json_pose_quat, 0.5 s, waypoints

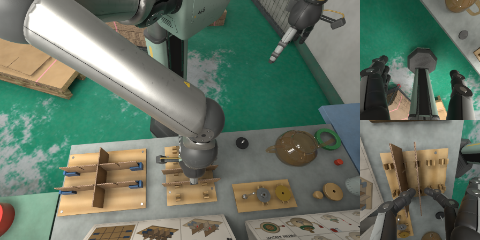R 434 -404 107, -9 7 -99, -77 63 11, 17, tips 0 -18 145, 23 101 131, 0 16 146, -23 100 132. L 405 67 270, 0 0 -100, 0 -100 0, 126, tips 0 76 145, 23 -74 147, 0 -74 147, -23 -74 147. Base. Camera 520 -529 673, -35 34 -87, 70 71 -1
{"right": {"position": [0.434, -0.404, 0.107], "rotation": [0.026, 0.426, -0.903, -0.051], "gripper": 0.017, "thumb": [0.000, -0.018, 0.145], "index": [0.023, 0.101, 0.131], "middle": [0.000, 0.016, 0.146], "ring": [-0.023, 0.100, 0.132]}, "left": {"position": [0.405, 0.067, 0.270], "rotation": [0.001, -1.000, 0.000, 0.001], "gripper": 0.126, "thumb": [0.000, 0.076, 0.145], "index": [0.023, -0.074, 0.147], "middle": [0.000, -0.074, 0.147], "ring": [-0.023, -0.074, 0.147]}, "base": [0.000, 0.000, 0.000]}

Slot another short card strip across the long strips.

{"right": {"position": [0.433, -0.404, 0.086], "rotation": [0.025, 0.425, -0.903, -0.051], "index": [0.023, 0.103, 0.128], "ring": [-0.023, 0.103, 0.129]}, "left": {"rotation": [0.000, -1.000, 0.000, 0.001]}}
